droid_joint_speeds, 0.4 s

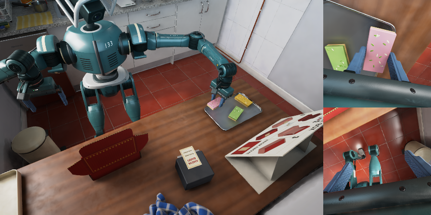R joints 94 56 -63 121 -71 115 -110, 349 -228 1081, 0 0 -100, 0 -100 0, 110. L joints 79 80 -77 81 -92 92 -72, 423 546 926, 0 0 -100, -96 -29 0, 46. Torso joints 358. Base. Camera 969 46 1637, -63 21 -75, 31 95 1

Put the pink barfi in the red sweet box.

[0.04, 0.00, -0.02, -0.01, 0.02, 0.00, 0.00, 0.00, 0.43, -0.13, -0.18, 0.41, 0.10, 0.25, -0.10, 0.61, -0.007, 0.000, 0.000, 0.000]
